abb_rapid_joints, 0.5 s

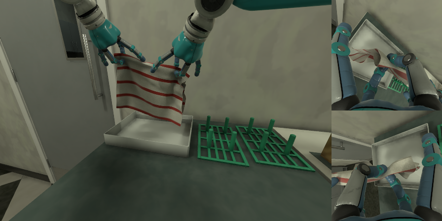R joints 88 30 -70 85 56 -62 -120, 604 19 258, 63 33 -70, -68 -21 -71, 0, tips 0 -8 121, 76 0 122, 0 4 118, -75 0 121. L joints 123 54 -128 94 -86 24 55, 628 202 290, 65 -22 -73, 73 -11 68, 0, tips 0 9 122, 75 0 122, 0 0 116, -76 0 122. Torso joints 501. Base. Head 6 20. Camera 169 9 285, 93 9 -34, 10 -100 0
T_ROB_R: MoveAbsJ [87.8,29.9,-69.8,85.1,56.2,-61.8,-119.9], vmax, fine, tool0;
T_ROB_R: g_MoveTo 0.0;
T_ROB_R: Set_thumb [0.0,-8.1,120.8];
T_ROB_R: Set_index [75.6,0.0,122.1];
T_ROB_R: Set_middle [0.0,3.9,118.0];
T_ROB_R: Set_ring [-75.4,0.0,121.5];
T_ROB_L: MoveAbsJ [123.2,54.0,-128.3,93.8,-85.5,24.0,55.3], vmax, fine, tool0;
T_ROB_L: g_MoveTo 0.0;
T_ROB_L: Set_thumb [0.0,9.1,122.3];
T_ROB_L: Set_index [75.4,0.0,121.7];
T_ROB_L: Set_middle [0.0,-0.4,116.4];
T_ROB_L: Set_ring [-75.5,0.0,121.6];
Set_torso [500.7];
Set_base [0.0,0.0,0.0];
Set_head [5.7,20.1];

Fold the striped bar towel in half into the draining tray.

T_ROB_R: MoveAbsJ [86.5,27.4,-71.6,78.4,49.3,-57.3,-119.0], vmax, fine, tool0;
T_ROB_R: Set_thumb [0.0,12.7,104.9];
T_ROB_R: Set_index [75.5,0.0,122.2];
T_ROB_R: Set_middle [0.0,-21.9,95.1];
T_ROB_R: Set_ring [-75.0,0.0,121.6];
T_ROB_L: MoveAbsJ [115.4,50.4,-125.5,85.6,-90.7,19.4,56.6], vmax, fine, tool0;
T_ROB_L: Set_thumb [0.0,-15.3,103.3];
T_ROB_L: Set_index [75.5,0.0,121.6];
T_ROB_L: Set_middle [0.0,23.4,94.7];
T_ROB_L: Set_ring [-75.6,0.0,121.6];
